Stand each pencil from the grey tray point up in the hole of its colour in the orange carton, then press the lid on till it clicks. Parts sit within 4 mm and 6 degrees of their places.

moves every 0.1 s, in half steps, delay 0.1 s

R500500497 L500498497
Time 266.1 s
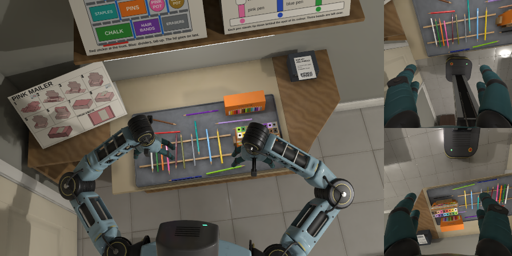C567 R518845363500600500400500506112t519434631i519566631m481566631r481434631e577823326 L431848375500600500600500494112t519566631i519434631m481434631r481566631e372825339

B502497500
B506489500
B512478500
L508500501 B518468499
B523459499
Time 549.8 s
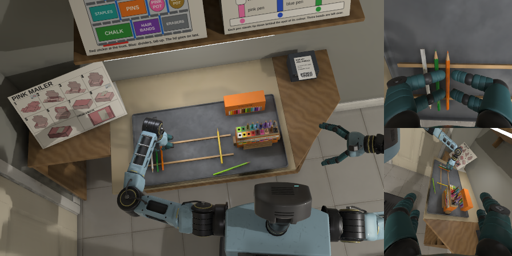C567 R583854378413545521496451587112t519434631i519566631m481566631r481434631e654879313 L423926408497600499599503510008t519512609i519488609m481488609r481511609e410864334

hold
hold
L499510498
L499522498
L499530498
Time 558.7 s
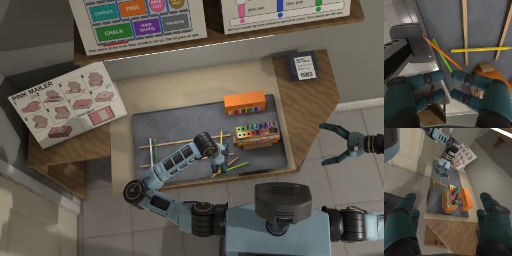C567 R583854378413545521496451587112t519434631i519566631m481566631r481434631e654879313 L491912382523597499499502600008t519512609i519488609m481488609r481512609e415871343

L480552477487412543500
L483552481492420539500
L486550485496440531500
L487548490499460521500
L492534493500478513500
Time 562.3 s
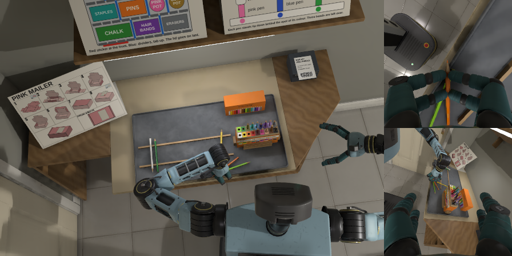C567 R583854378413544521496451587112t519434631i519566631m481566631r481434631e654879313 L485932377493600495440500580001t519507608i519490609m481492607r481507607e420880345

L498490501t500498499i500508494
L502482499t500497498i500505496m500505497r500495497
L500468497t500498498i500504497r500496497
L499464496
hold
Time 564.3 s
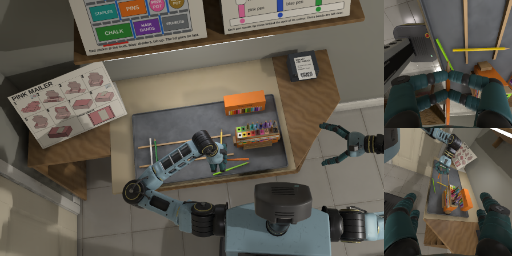C567 R583854378413544521496451587112t519434631i519566631m481566631r481434631e654879313 L491903384532595498519495598000t519507607i519493607m481493607r481507608e413867341

L521450521533562467500
L523452523536560468500
L522454526540558470500
L524456525541556468500
L523456523547554469500
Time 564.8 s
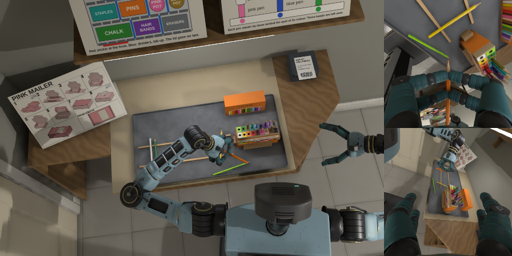C567 R583854378413545521496451587112t519434631i519566631m481566631r481434631e654879313 L497893389552585503553465577000t519507607i519493607m481493607r481507607e412866339

L523458523550552469500
L524458522552548473500i500506496
L525458523555546473500
L527458525558544473500
L527460525559542475500
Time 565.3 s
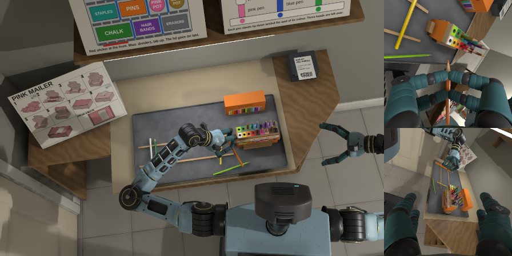C567 R583854378413545521496451587112t519434631i519566631m481566631r481434631e654879313 L502884394570571510564432536000t519507607i519493607m481493607r481507607e411866337

L527464525563538477500
L527466525564534478500
L525468523567530479500
L525470523568528480500
L527472522572524482500
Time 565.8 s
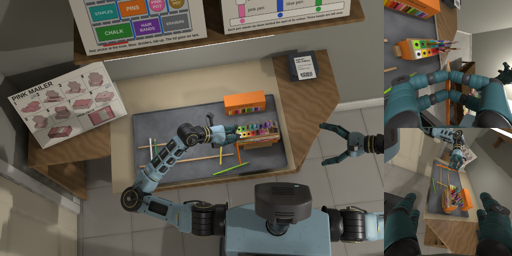C567 R583854378413545521496451587112t519434631i519566631m481566631r481434631e654879313 L508877400583553519555418486000t519507607i519493608m481493607r481507608e412871336

L527474522573520484500
L526476520574516488500
L526478520575514490500
L523480520577510491500
L523484520575506493500
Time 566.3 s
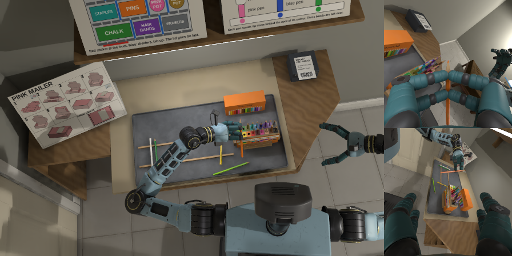C567 R583854378413545521496451587112t519434631i519566631m481566631r481434631e654879313 L513871405590532530544434439000t519507607i519493608m481493607r481507607e415879335

L521488521576502494500e517542489
L522490519576498497500e519544488
L519496515576494500500
L517500512572492502500
L513506510565490503500
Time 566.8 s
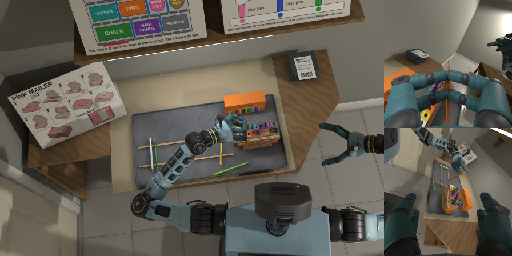C567 R583854378413545521496452587112t519434631i519566631m481566631r481434631e654879313 L518870409590512543544474414000t519507607i519493608m481493607r481507607e419888332

L512510509555488506500
L508518507541490504500
L505522504527492502500
L504518502
Li500504498m500506495r500494496
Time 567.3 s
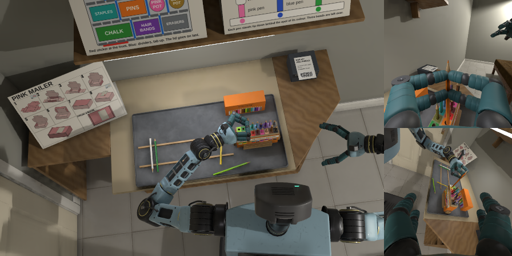C567 R583854378413545521496451587112t519434631i519566631m481566631r481434631e654879313 L520873411587501550550499413000t519507607i519493608m481493607r481507608e423894329

L499504498503500500500t500498498i500502499m500504496r500495496
hold
Lm500505496
hold
hold
L507504502
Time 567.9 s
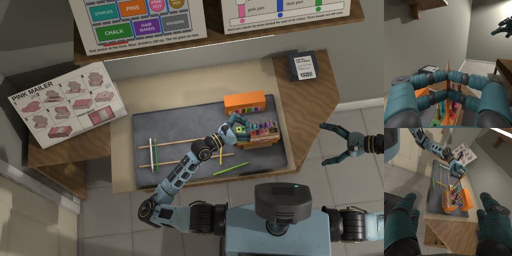C567 R583854378413545521496451587112t519434631i519566631m481566631r481434631e654879313 L520873411587500550550500413000t519507607i519493608m481493607r481507608e423894329

L514508505
L514510505
L508510501
hold
hold
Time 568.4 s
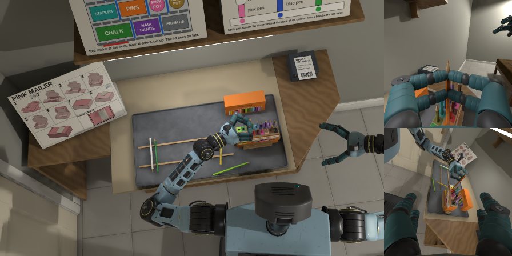C567 R583854378413545521496451587112t519434631i519566631m481566631r481434631e654879313 L522875412587500550550500413000t519507607i519493608m481493608r481507608e424895330

hold
hold
L499508496
L499514496
L499520496
L499524496
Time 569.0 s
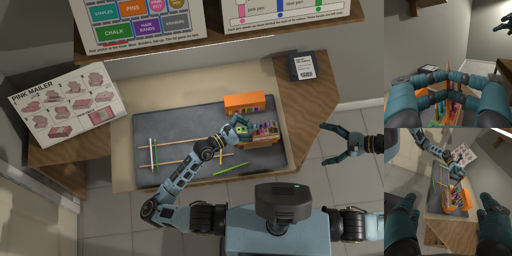C567 R583854378413545521496451587112t519434631i519566631m481566631r481434631e654879313 L522877412587500550550500413000t519507607i519493608m481493608r481507608e425896329

L499532498
L499540498
L497554500t500497498
L497566500
L499576498
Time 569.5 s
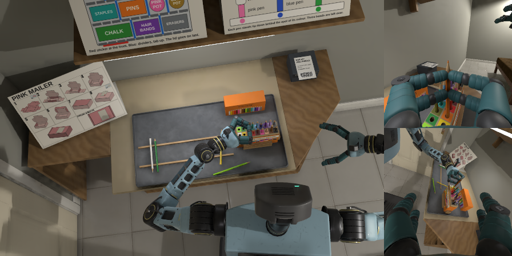C567 R583854378413545521496451587112t519434631i519566631m481566631r481434631e654879313 L521887412587500550550500413000t519507607i519493608m481493608r481507608e428900325

L499574498
L500554497
L500530497
hold
hold
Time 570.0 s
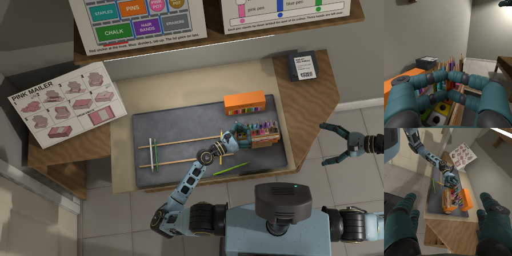C567 R583854378413545521496451587112t519434631i519566631m481566631r481434631e654879313 L521896412587500550550500413000t519507607i519493608m481493608r481507608e433905320

L499500498
hold
Lt500499499i500501499m500503497r500497498
Lt500501500i500500501m500499500r500500499
Lt500502500i500498500m500498500r500502500
Lt500503500i500497500m500497500r500503500
hold
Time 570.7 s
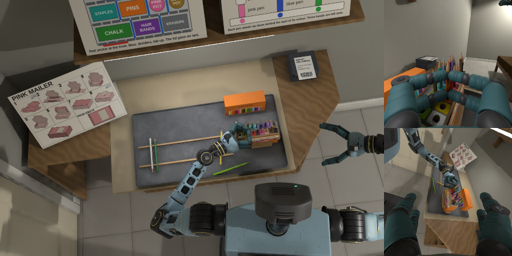C567 R583854378413545521496451587112t519434631i519566631m481566631r481434631e654879313 L521897412587500550550500413001t519509607i519492608m481492607r481508607e433905320

Li500498500
L498498497t500501501i500498501m500498501r500502501
L495498496t500501501
L488494491t500501501
L479488486m500499501r500501501
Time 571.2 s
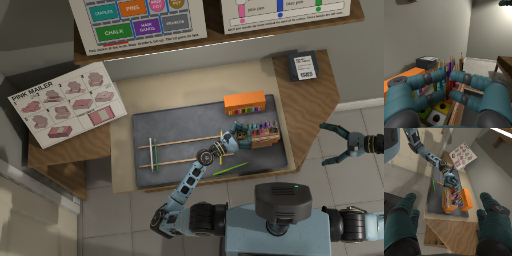C567 R583854378413544521496451587112t519434631i519566631m481566631r481434631e654879313 L521897411587500550550500413006t519511608i519489609m481489608r481511608e432905320

L471472482
L467452480
L470426480
L475404484
L483408488
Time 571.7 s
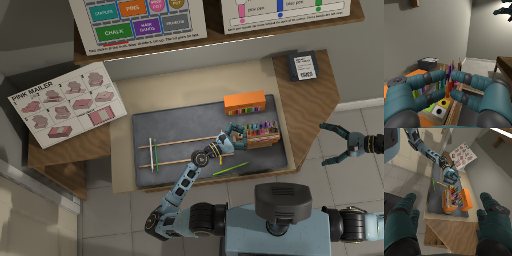C567 R583854378413544521496451587112t519434631i519566631m481566631r481434631e654879313 L515888408587501550550500413007t519511609i519489609m481488609r481512609e425898318

L491436492
hold
hold
hold
hold
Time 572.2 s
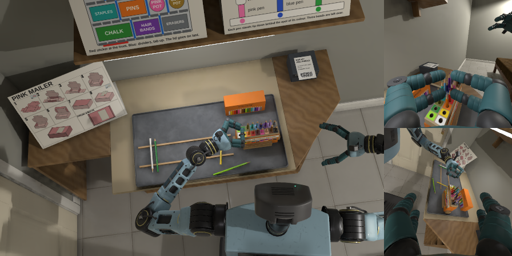C567 R583854378413544521496451587112t519434631i519566631m481566631r481434631e654879313 L514878407587500550550500413007t519511609i519489609m481488609r481512609e421894320

L486496498497504510500t500506500i500494500m500494500r500506500
L470494498494506525500t500516503i500484503m500484503r500516503
L444498500488510540500t500526514i500472516m500472516r500528516
L422508500481510550500t500532521i500465521m500466521r500535521
L398522498473506556500t500539517i500459517m500459517r500541517
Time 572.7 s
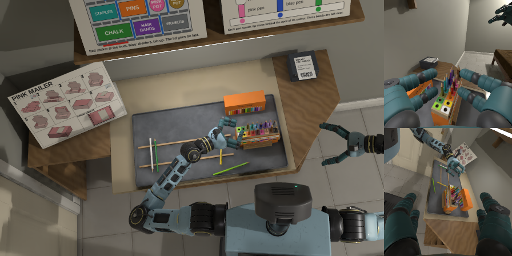C567 R583854378413544521496451587112t519434631i519566631m481566631r481434631e654879313 L506879407587519545546504411057t519537623i519464623m481464623r481536623e414883322

L382532495467502556500t500527509i500471509m500471509r500529509
L375540492461494555500i500482502m500482502r500517502
L373546492459488552500t500505500
L368550493457478549500
L365554492456470544500
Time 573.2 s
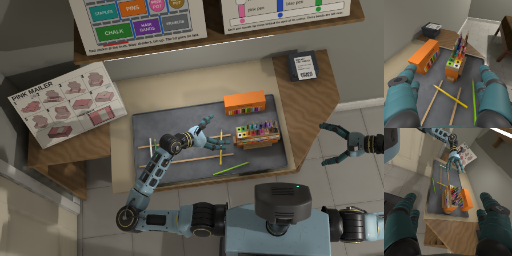C567 R583854378413544521496451587112t519434631i519566631m481566631r481434631e654879313 L481888406571559538549498413112t519566631i519434631m481434631r481565631e408870318

L365556492455460540500
L366560490457454536500
L369564490460446533500
L373568489463438531500
L377568491468428527500
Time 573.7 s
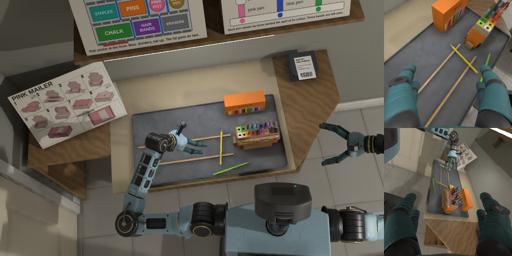C567 R583854378413544521496451587112t519434631i519566631m481566631r481434631e654879313 L454900404542584535575489435112t519566631i519434631m481434631r481566631e408870314

L383568492473422524500
L397566494479420519500
L414566493487424515500e503502480
L438564495491438512500e501502484
L459558496496456508500e501502489
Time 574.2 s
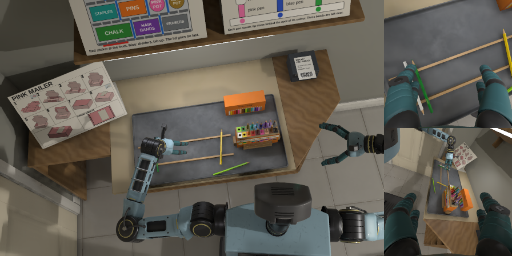C567 R583854378413545521496451587112t519434631i519566631m481566631r481434631e654879313 L433914404513592536598493483112t519566631i519434631m481434631r481566631e409872310

L479542496
L490522497500488503500
hold
hold
hold
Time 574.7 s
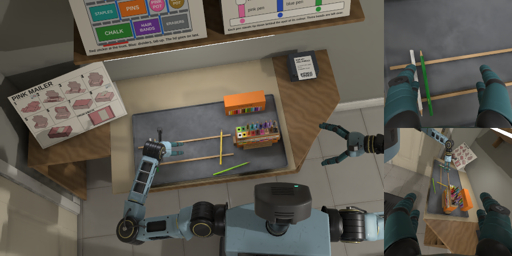C567 R583854378413545521496451587112t519434631i519566631m481566631r481434631e654879313 L430920403507593537600495494112t519566631i519434631m481434631r481566631e409872309

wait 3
L502498499
hold
hold
L506510501
L508522501
L508526501
L506524501
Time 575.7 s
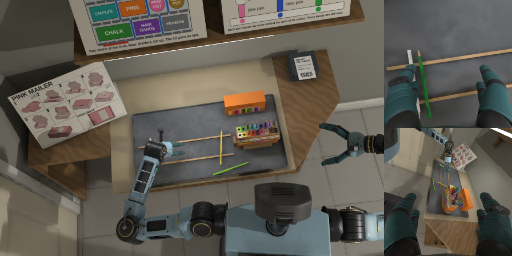C567 R583854378413545521496451587112t519434631i519566631m481566631r481434631e654879313 L432922404507593536600495494112t519566631i519434631m481434631r481566631e409872310

L503518500
L502512499
L507506500
L513502500
L517500499
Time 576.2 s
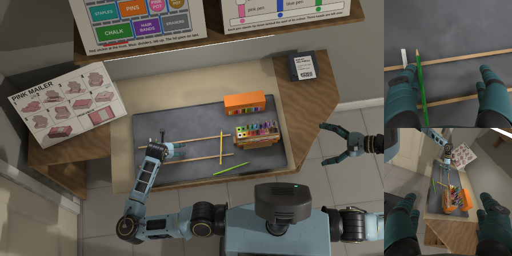C567 R583854378413545521496451587112t519434631i519566631m481566631r481434631e654879313 L433925404507593537600495494112t519566631i519434631m481434631r481566631e409871310

L519500498
L519500498
L517498499
L513492500
L507486500
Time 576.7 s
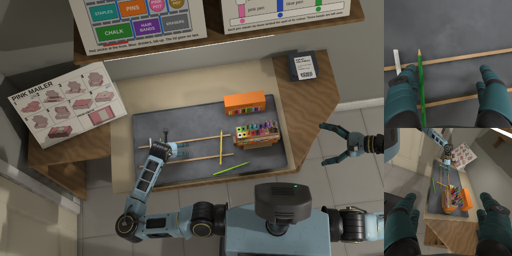C567 R583854378413545521496451587112t519434631i519566631m481566631r481434631e654879313 L436925405507593537600495494112t519566631i519434631m481434631r481566631e408870312

L503476498
L500468497
L500474497
hold
L502494499
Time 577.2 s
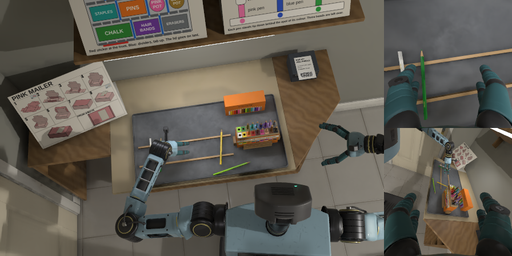C567 R583854378413545521496451587112t519434631i519566631m481566631r481434631e654879313 L436920404507593537600495494112t519566631i519434631m481434631r481566631e408870312

hold
hold
L492490499494494505500t500494500i500506500m500506500r500495500
L479486499485488507500t500488500i500512500m500512500r500488500
L461494505473486508500
L447508513463486508500t500490499i500510499m500510499r500490499
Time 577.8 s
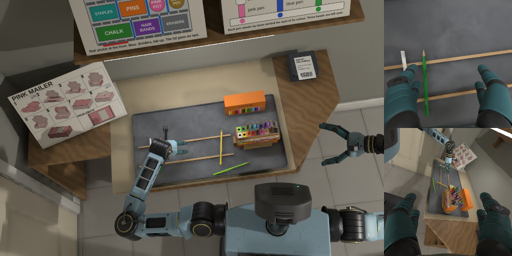C567 R583854378413545521496451587112t519434631i519566631m481566631r481434631e654879313 L435919404504595532600497498100t519557632i519441632m481441632r481558632e407866316

L439520516456492506500t500489499i500510499m500510499r500490499
L438522518458496505500t500489497i500511499m500511499r500489498e517348611
L448524515464500502500t500487488i500512492m500512492r500488491
L465524514473502501500t500483482i500514486m500514486r500485485
L483518511t500486484i500516483m500516483r500484483
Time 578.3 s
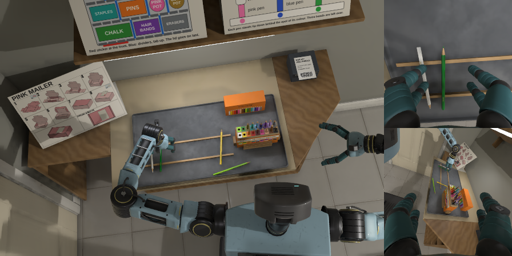C567 R583854378413545521496451587112t519434631i519566631m481566631r481434631e654879313 L423924407500600505600500502065t519539624i519458628m481458628r481542627e410841336

Lt500490489i500513486m500513486r500487486
Lt500491495i500510490m500510490r500491491
Lt500491497i500509494m500509494r500492495
Lt500490499i500508497m500508497r500491498
Lt500494499i500509498m500509498r500491498
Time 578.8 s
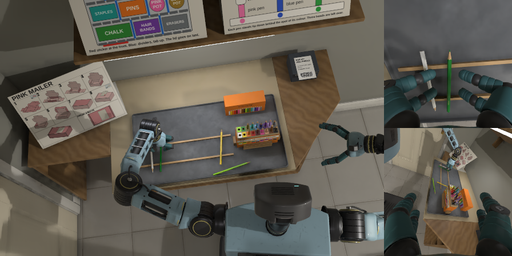C567 R583854378413545521496451587112t519434631i519566631m481566631r481434631e654879313 L422926408500600500600500501029t519521610i519476610m481476610r481524610e411839339

Lt500495500i500509499m500509499r500494499
Lt500495499i500506499m500506499r500494499
Lt500496500i500505500m500505500r500495500
Lt500499500i500501500m500501500r500499500
L500500497t500498499i500504498m500504498r500497498
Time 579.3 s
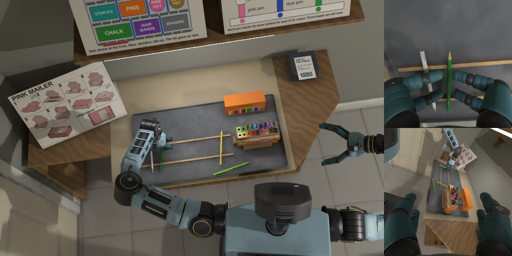C567 R583854378413545521496451587112t519434631i519566631m481566631r481434631e654879313 L422926408500600500600500501011t519513609i519485609m481485609r481515609e411839339

L503508498t500499499i500501499m500501499r500498499
L505518496t500497498i500505497m500505497r500495497
L506524498t500496497i500507496m500507496r500493496
L503526498t500501501i500500501m500500501r500500501
L502524499
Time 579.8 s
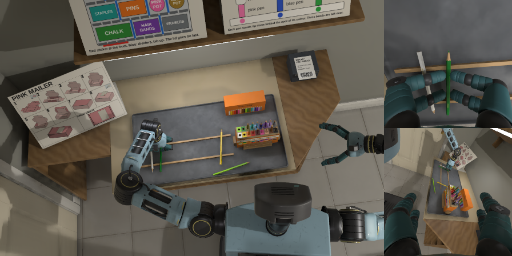C567 R583854378413545521496451587112t519434631i519566631m481566631r481434631e654879313 L422929408500600500600500501002t519509606i519491606m481491606r481509606e412839341

L500520497r500503503
Li500498502
Lm500499501
hold
hold
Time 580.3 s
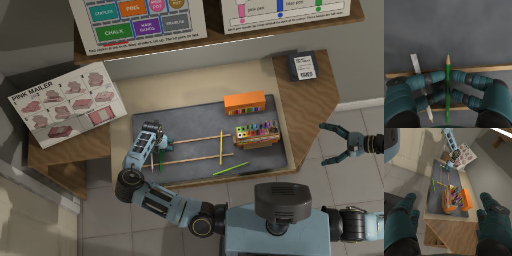C567 R583854378413545521496451587112t519434631i519566631m481566631r481434631e654879313 L423932408500600500600500501008t519512609i519488609m481488609r481512609e412839342

Lt500495500i500505500m500505500r500495500
hold
Lt500495500i500505500m500505500
Lt500500499i500501499m500501499r500499499
Lt500498498i500504497m500504497r500497497
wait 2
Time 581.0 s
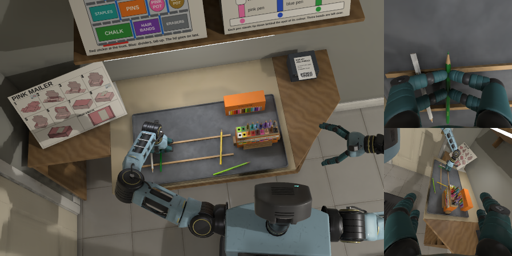C567 R583854378413545521496451587112t519434631i519566631m481566631r481434631e654879313 L423932408500600500600500501000t519508608i519492608m481492608r481508608e412839342

Li500502499m500502499r500498499
hold
L500498500
L499496498
L499492498
L500484497i500502498m500502498r500497498
L502470496t500498499i500503498m500503498r500496498
L502464496t500498498i500504497m500504497r500496497
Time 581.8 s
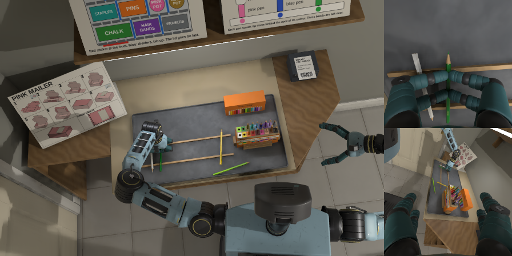C567 R583854378413545521496451587112t519434631i519566631m481566631r481434631e654879313 L422931408500600500600500501000t519507608i519493608m481493608r481508608e412839341

L500472497r500495497
Lt500497498i500505497m500505497
Li500505496m500505496r500494496
Lt500496498i500506496m500506496
Lt500496497i500506495m500507495r500493495
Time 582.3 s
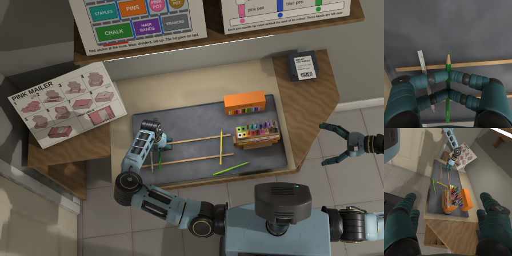C567 R583854378413545521496451587112t519434631i519566631m481566631r481434631e654879313 L423927408500600500600500501000t519507608i519493608m481493608r481507608e411839339

L500498497i500507495
L504486499502502496500t500495496i500508494m500508494r500492494
L508470501505506491500
L517456502508512484500
L526448500511516479500
L537444502515520473500
